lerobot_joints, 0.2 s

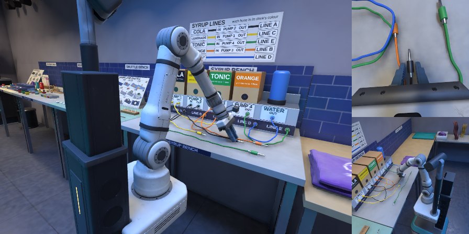R joints 5 8 127 -49 38 122, 491 -142 19, 23 -49 -84, -97 -8 -22, 23. Torso joints 331. Base. Camera -331 -458 348, 72 64 -27, 67 -74 4
{"j1.pos": 5.0, "j2.pos": 7.9, "j3.pos": 127.0, "j4.pos": -49.1, "j5.pos": 37.9, "j6.pos": 121.6, "grip.pos": 21, "t1.pos": 331.0, "forward.pos": 0.0, "left.pos": 0.0, "turn_left.pos": 0.0}

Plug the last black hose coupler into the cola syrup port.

{"j1.pos": 5.1, "j2.pos": 8.1, "j3.pos": 127.1, "j4.pos": -49.2, "j5.pos": 37.7, "j6.pos": 121.8, "grip.pos": 0, "t1.pos": 330.8, "forward.pos": -0.1, "left.pos": 0.0, "turn_left.pos": 0.0}
